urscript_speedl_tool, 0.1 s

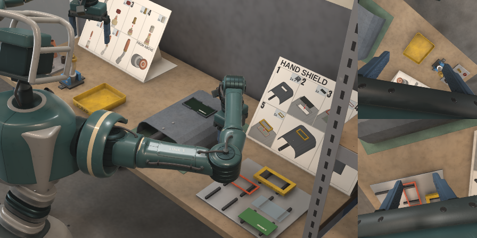R 189 1152 1462, 1 100 1, 71 -1 71, 62. L -268 933 1724, 0 100 0, -94 0 35, 110. Base. Camera 2081, 2 59 81, 100 -3 0

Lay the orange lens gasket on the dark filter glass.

speedl(in_tool([-0.206, -0.084, 0.039, 0.00, 0.00, 0.00]), a=5) # right
rq_move(111) # right
speedl(in_tool([0.000, 0.000, 0.000, 0.00, 0.00, 0.00]), a=5) # left
rq_move(0) # left
set_base([0.000, 0.000, 0.00])
